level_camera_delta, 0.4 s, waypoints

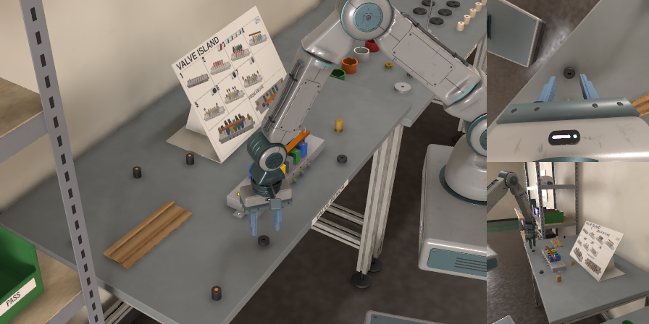R 52 1095 1156, 0 100 0, -96 0 -28, 46. Base. Camera 1148, 0 62 79, 100 0 0

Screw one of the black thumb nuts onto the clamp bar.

R497535498500499500500
